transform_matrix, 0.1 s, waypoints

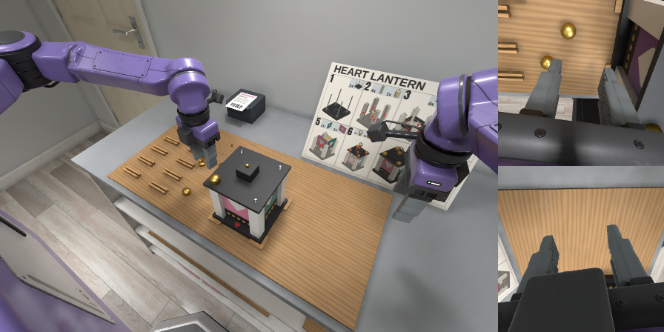R 543 -348 191, 0 0 -100, -98 -18 0, 56. L 469 93 145, -2 0 -100, -13 -99 0, 42. Base. Camera 173 -265 580, 55 41 -73, 55 -83 -5
right matrix: 0.184 -0.983 -0.001 0.543 -0.983 -0.184 -0.004 -0.348 0.004 0.001 -1.000 0.191; gripper: 0.056
left matrix: 0.991 -0.129 -0.022 0.469 -0.129 -0.992 -0.001 0.093 -0.022 0.004 -1.000 0.145; gripper: 0.042
base: 0.000 0.000 0.000

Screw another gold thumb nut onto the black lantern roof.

right matrix: 0.182 -0.983 0.000 0.542 -0.983 -0.182 -0.003 -0.348 0.003 0.000 -1.000 0.191
left matrix: 0.903 0.429 -0.003 0.482 0.429 -0.903 0.000 0.113 -0.002 -0.001 -1.000 0.059
base: 0.000 0.000 0.001
